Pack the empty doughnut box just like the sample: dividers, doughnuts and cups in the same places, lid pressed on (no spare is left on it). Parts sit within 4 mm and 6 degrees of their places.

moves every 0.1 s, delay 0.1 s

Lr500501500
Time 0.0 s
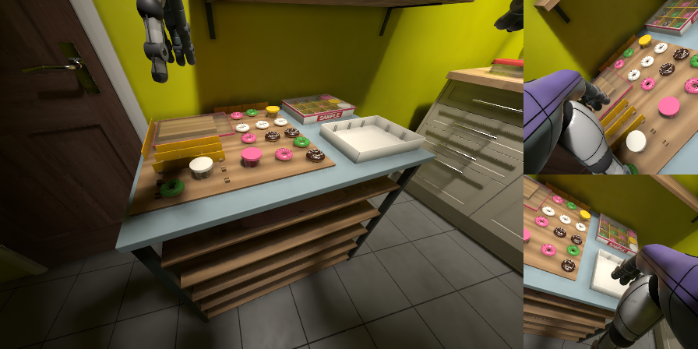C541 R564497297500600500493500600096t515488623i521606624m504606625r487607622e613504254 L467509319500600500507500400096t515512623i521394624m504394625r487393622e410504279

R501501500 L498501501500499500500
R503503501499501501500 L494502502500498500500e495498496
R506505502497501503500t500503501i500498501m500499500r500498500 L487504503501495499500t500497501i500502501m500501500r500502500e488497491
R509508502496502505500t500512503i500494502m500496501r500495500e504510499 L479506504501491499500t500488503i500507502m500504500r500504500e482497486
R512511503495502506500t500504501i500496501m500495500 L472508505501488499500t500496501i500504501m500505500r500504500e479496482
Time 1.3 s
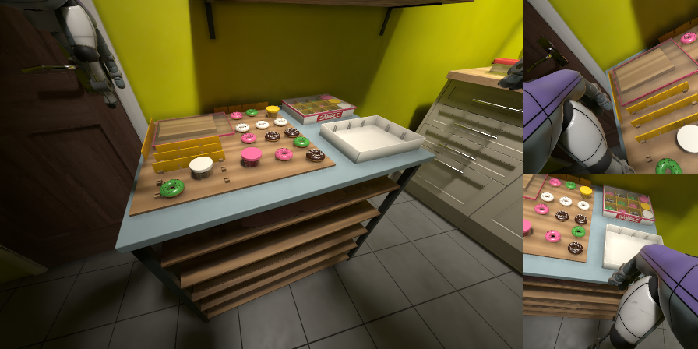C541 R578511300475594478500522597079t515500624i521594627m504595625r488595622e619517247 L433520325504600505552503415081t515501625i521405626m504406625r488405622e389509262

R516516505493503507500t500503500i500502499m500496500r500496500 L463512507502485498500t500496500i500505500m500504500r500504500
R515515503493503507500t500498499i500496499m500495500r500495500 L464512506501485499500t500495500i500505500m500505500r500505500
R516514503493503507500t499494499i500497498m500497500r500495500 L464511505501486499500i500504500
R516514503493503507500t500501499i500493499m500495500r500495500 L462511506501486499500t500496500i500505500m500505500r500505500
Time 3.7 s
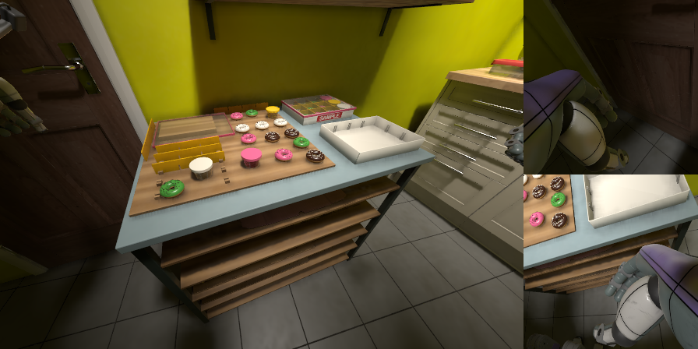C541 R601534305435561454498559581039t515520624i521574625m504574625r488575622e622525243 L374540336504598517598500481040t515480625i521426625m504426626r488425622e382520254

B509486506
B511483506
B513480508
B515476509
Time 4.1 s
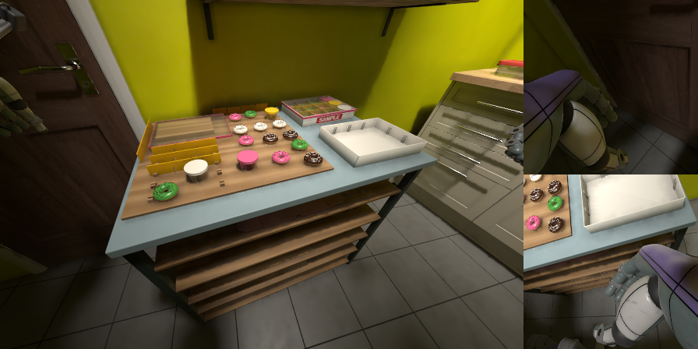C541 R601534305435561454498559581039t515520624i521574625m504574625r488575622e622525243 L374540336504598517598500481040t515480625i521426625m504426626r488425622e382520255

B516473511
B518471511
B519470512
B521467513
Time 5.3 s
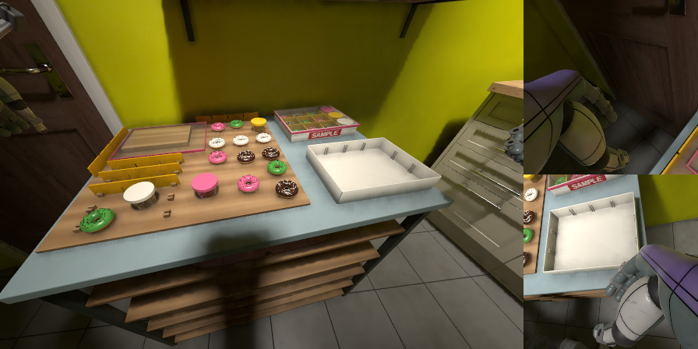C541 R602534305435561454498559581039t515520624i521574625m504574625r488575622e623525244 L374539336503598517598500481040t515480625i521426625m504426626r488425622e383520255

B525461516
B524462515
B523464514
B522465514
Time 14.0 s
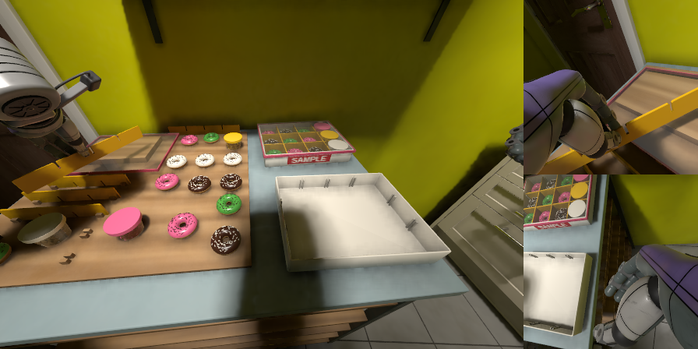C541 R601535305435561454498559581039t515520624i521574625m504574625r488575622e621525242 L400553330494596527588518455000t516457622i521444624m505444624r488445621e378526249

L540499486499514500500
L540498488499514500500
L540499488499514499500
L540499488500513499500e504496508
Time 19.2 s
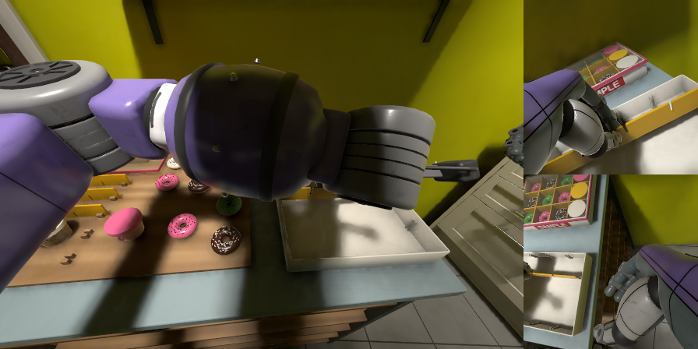C541 R602535305435561454498559581039t515520624i521574625m504574625r488575622e621525242 L534563313522596516501516401000t516457622i521444624m505444624r488445621e449519294

L500503499
L500503500
L500503501
L500503501
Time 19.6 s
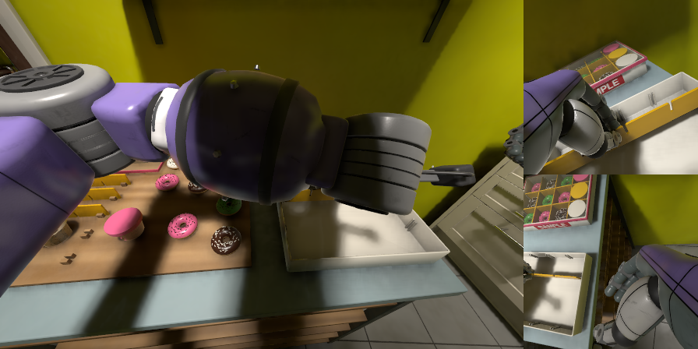C541 R602535305435561454498559581039t515520624i521574625m504574625r488575622e621525242 L534564313522596516501516401000t516457622i521444624m505444624r488445621e449519294

L500503500
L500502500
hold
hold
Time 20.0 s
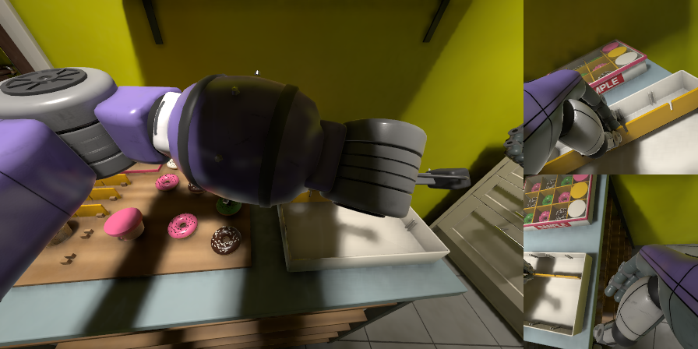C541 R602535305435561454498559581039t515520624i521574625m504574625r488575622e621525242 L534565313522596516501516401000t516457622i521444624m505444624r488445621e449520294

L500501500
L500502500
L500503500
L499504499e500499500
L499504499499500500500
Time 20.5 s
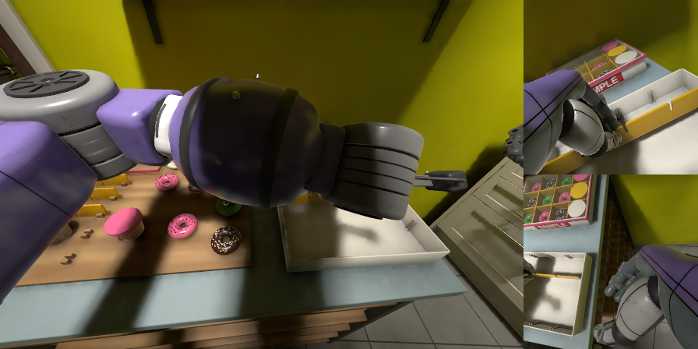C541 R602534305435561454498559581039t515520624i521574625m504574625r488575622e621525242 L534566313522596516501516401000t516457622i521444624m505444624r488445621e449520294

L500504500
L500504501
L500505500
L500506500
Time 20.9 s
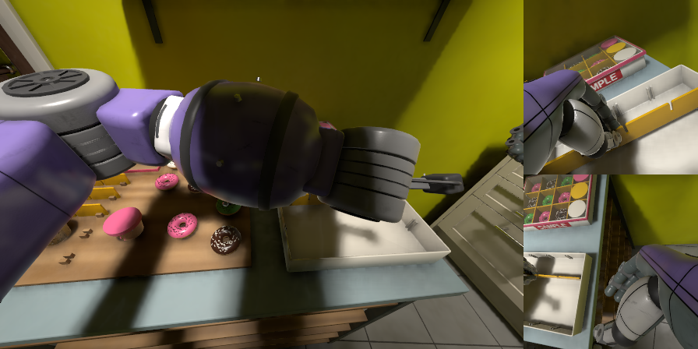C541 R602534305435561454498559581039t515520624i521574625m504574625r488575622e621525242 L534568313522596515501515401000t516457622i521444624m505444624r488445621e449521294

L500506499
L500505500
L500505500
L500505500
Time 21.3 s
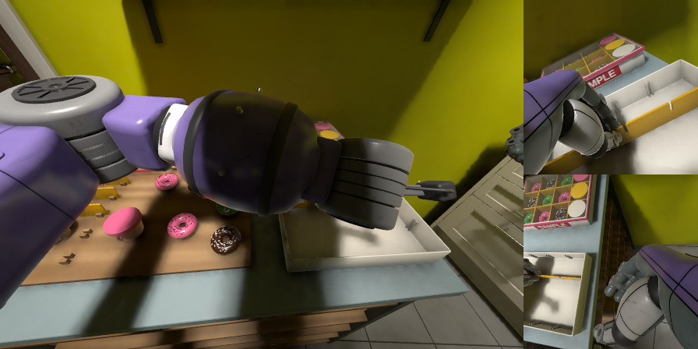C541 R602534305435561454498559581039t515520624i521574625m504574625r488575622e621525242 L534570313522596515501515401000t516457622i521444624m505444624r488445621e449522294

hold
L500500500
hold
hold
hold
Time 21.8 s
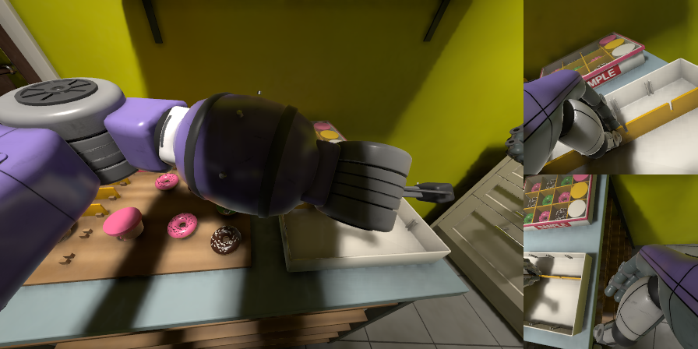C541 R602534305435561454498559581039t515520624i521574625m504574625r488575622e621525242 L534570313522596515501515401000t516457622i521444624m505445624r488445621e449522294

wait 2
Li499510497
Lt500494498i500505499m500502500r500501500
Lt500501500i500500499m500499500r500499500
Li500499499
Lt500501500i500498500m500498500r500498500
Lt500502500i500498500m500498500r500497500
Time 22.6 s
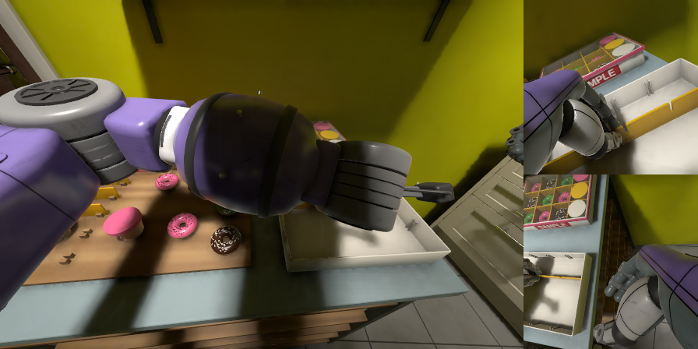C541 R602534305435561454498559581039t515520624i521574625m504574625r488575622e621525242 L534570313522596515501515401001t516459623i521442624m505443624r488444622e449522294

Lt500503500i500497500m500497500r500496500
Lt500504500i500497500m500497500
Lt500506500m500497500r500495500
L500500499t500506501i500498500m500497500
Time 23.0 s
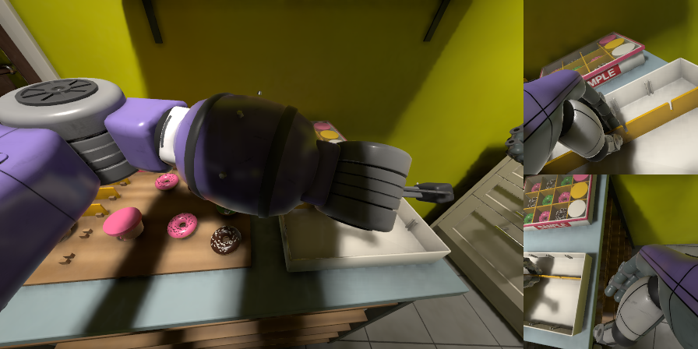C541 R602534305435561454498559581039t515520624i521574625m504574625r488575622e621525242 L534570313522596515501515401008t516462623i521439625m505440624r488440622e449522294

Lt500506502i500499501m500498501r500497500
Li500499501
hold
Lt500501500m499499500
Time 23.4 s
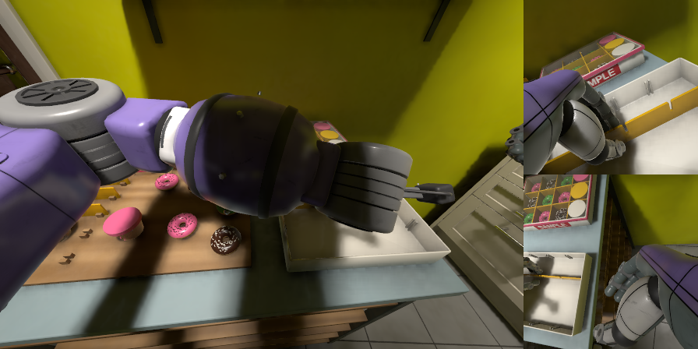C541 R602534305435561454498559581039t515520624i521574625m504574625r488575622e621525242 L534570313522596515501515401018t515469624i521437626m504437625r488436622e449522294

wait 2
L500497501
L500493501
L500485501
L499476500
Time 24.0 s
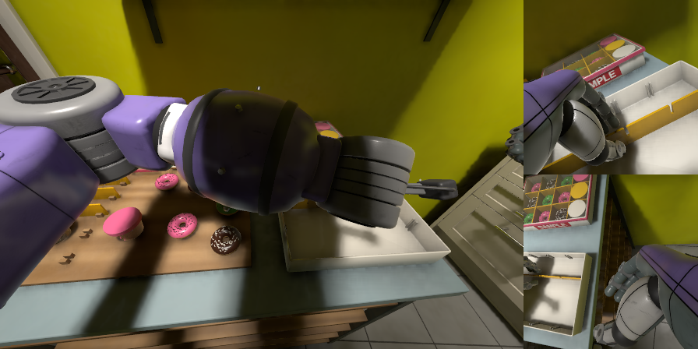C541 R602534305435561454498559581039t515520624i521574625m504574625r488575622e621525242 L534567313522596515501515401018t515470624i521437626m504436625r488436622e449521294

L492473504500499500500
L483476511i500499500
L474484517501499500500e473490496
Re500500500 L468491521501499501500
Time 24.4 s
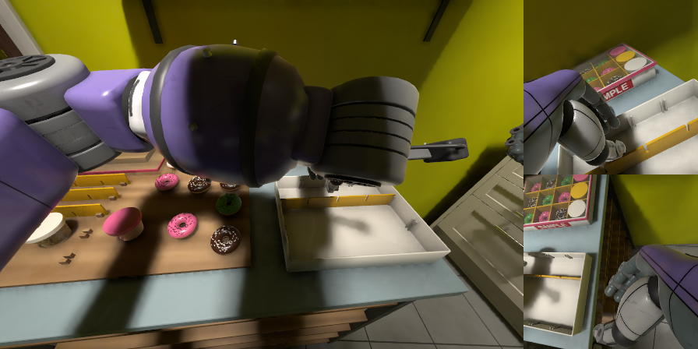C541 R602535305435561454498559581039t515520624i521574625m504574625r488575622e621525242 L527558317522596516503516401018t515470624i521437626m504436625r488436622e441517293

L465497522501499501500
L464500522500498501500e466503494
L464497522501498501500r500499500
L465497521
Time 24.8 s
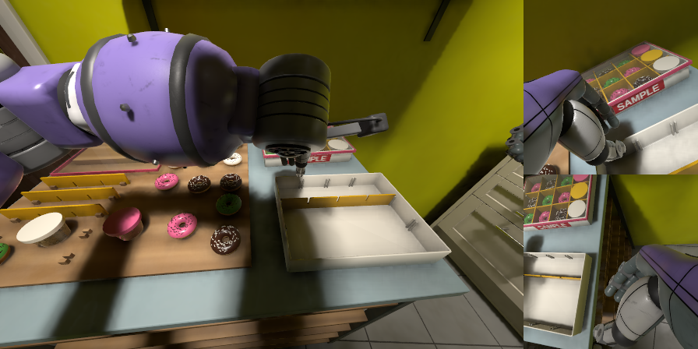C541 R602534305435561454498559581039t515520624i521574625m504574625r488575622e621525242 L512556326520596518505517402018t515470624i521436626m504436625r488436622e427517290

L467497520501499501500
L466497522501498501500e473499489
L465498522501498501500t500501500
L466498522501499501500
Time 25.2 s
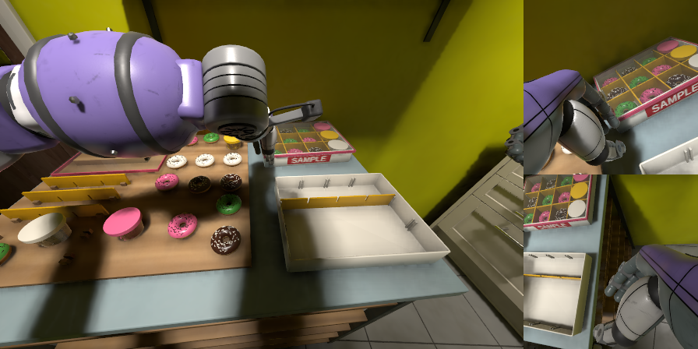C541 R601535305435561454498559581039t515520624i521574625m504574625r488575622e621525242 L497555336519596519506518402019t515470624i521436626m504436625r488435622e415518286

L467499523501499501500
L468498524501498501500
L467499525501498501500e483501490
L467500526
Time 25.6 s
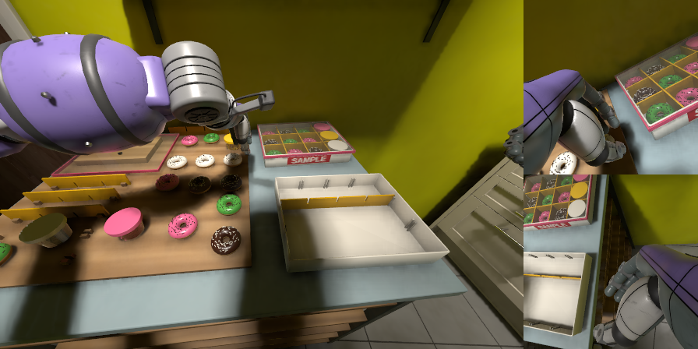C541 R602534305435561454498559581039t515520624i521574625m504574625r488575622e621525242 L483555346517596521508519402019t515471624i521436626m504436625r488435622e407519282

L467501527501499500500
L468501527501499500500
L469501527
L471500527e494502496
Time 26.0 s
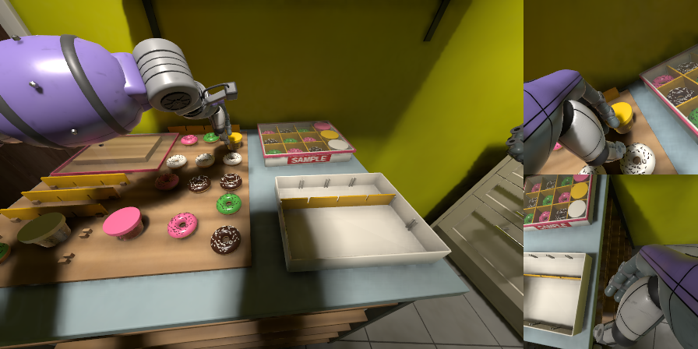C541 R602534305435561454498559581039t515520624i521574625m504574625r488575622e621525242 L470555357516596521509520402019t515471624i521436626m504436625r488435622e402521278

L471501528501499500500
L471502529
L471502530
L471502530501499500500
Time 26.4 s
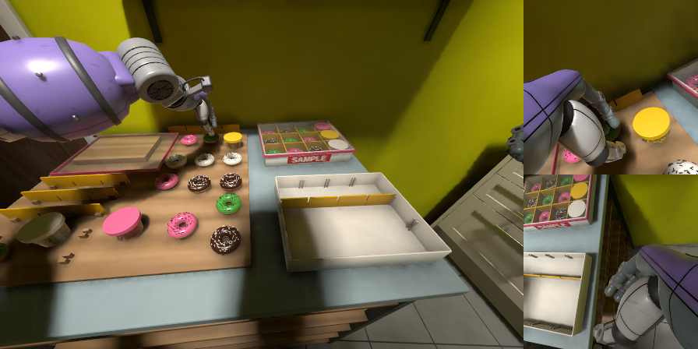C541 R602534305435561454498559581039t515520624i521574625m504574625r488575622e621525242 L457555369516596522509521403019t515471624i521436626m504436625r488435622e402522278

L472501530e505500503
L473501531
L476503532
L479509534
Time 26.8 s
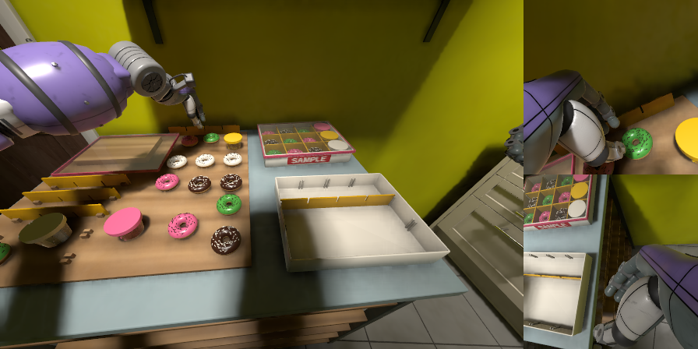C541 R602535305435561454498559581039t515520624i521574625m504574625r488575622e621525242 L446557383516596522510521403019t515471624i521436626m504436625r488435622e406524281

L486511534
L492511531
L496509525
L498506516
